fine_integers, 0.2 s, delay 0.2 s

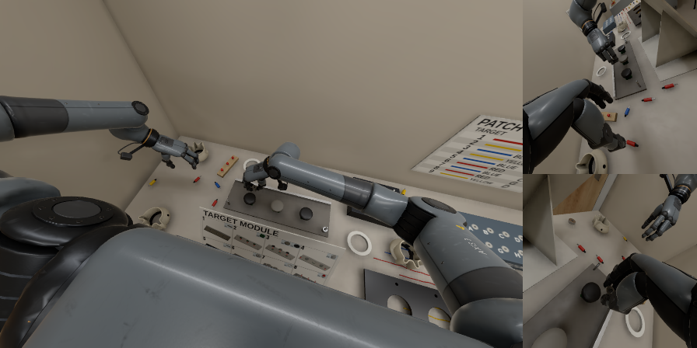R 428 144 135, -1 -1 -100, -18 98 -1, 11, tips 17 33 123, 25 62 124, 6 60 124, -14 43 56. L 410 434 193, 0 0 -100, -36 93 0, 70, tips 17 -4 124, 27 -90 125, 6 -90 125, -13 -40 66. Base. Head 17 57. Camera 117 21 754, 52 16 -84, 29 -96 0
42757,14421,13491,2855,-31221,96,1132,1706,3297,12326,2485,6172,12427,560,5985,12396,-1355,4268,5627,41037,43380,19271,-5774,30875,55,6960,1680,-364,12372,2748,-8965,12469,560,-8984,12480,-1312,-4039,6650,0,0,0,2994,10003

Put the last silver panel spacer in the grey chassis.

38060,23376,12203,4652,-31039,-29,3,1821,4529,11973,2392,5437,12203,560,5419,12133,-1335,4278,5628,41001,43339,19271,-5772,30875,38,6955,1680,-351,12375,2740,-8974,12462,560,-9002,12482,-1318,-4038,6660,2,-1,-4,2988,10002
